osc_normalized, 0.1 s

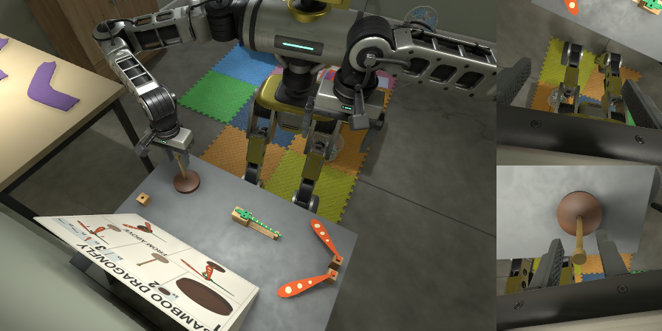R 363 -250 906, 0 0 -100, 0 -100 0, 40. L 313 137 1092, 0 0 -100, 0 -100 0, 110. Base. Camera 726 102 1526, -54 -21 -82, -34 94 -1

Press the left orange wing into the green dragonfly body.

[0.000, 0.003, 0.049, 0.000, 0.000, 0.000, 0.22, 0.000, 0.000, 0.000, 0.000, 0.000, 0.000, -1.00, 0.000, 0.000, 0.000]
